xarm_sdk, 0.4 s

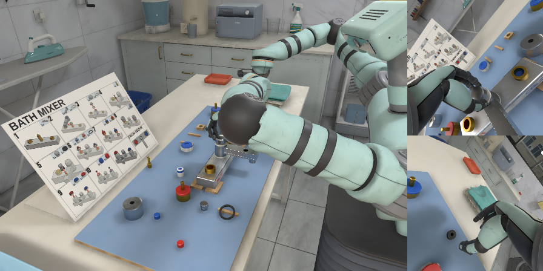R 541 -371 111, 0 0 -100, 31 -95 0, 33, tips 12 8 104, 12 70 106, 5 37 62. L 546 -4 114, 0 0 -100, -100 4 0, 26, tips 13 -21 104, 21 -58 105, 5 -61 105. Base. Camera 264 759 587, 36 -79 -50, -92 -40 -3
right.set_servo_cartesian([540.6, -371.2, 110.9, -180.0, -0.1, 18.0])
right.set_gripper_position(343)
right.move_thumb(12.2, 8.5, 104.2)
right.move_index(12.2, 70.5, 105.7)
right.move_middle(5.4, 36.7, 62.1)
left.set_servo_cartesian([545.8, -4.2, 113.5, -179.8, 0.2, -92.5])
left.set_gripper_position(277)
left.move_thumb(12.7, -21.1, 104.2)
left.move_index(20.6, -58.4, 105.4)
left.move_middle(4.8, -61.4, 104.7)
base.move(0.0, 0.0, 0.0)

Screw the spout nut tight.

right.set_servo_cartesian([540.7, -371.1, 110.9, -180.0, -0.1, 18.0])
right.set_gripper_position(346)
right.move_thumb(12.3, 8.8, 104.1)
right.move_index(12.3, 70.6, 105.7)
right.move_middle(5.5, 36.8, 61.3)
left.set_servo_cartesian([546.0, -2.2, 113.1, -180.0, 0.2, -121.7])
left.set_gripper_position(124)
left.move_thumb(13.9, -39.2, 99.1)
left.move_index(19.1, -48.7, 103.2)
left.move_middle(5.0, -54.9, 102.6)
base.move(0.1, 0.0, 0.0)
